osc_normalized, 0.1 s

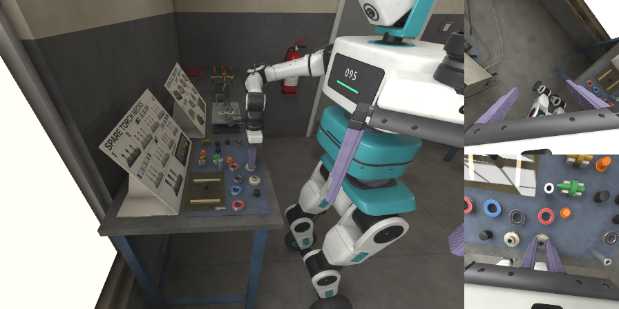R 370 -114 23, 0 0 -100, -8 -100 0, 21. L 306 378 323, 0 0 -100, 76 -65 0, 128. Base. Camera 532 523 542, -11 -80 -59, -99 13 1

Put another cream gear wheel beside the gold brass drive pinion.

[0.000, 0.000, 0.025, 0.000, 0.000, 0.000, 0.76, 0.000, 0.000, 0.000, 0.000, 0.000, 0.000, -1.00, 0.000, 0.000, 0.000]
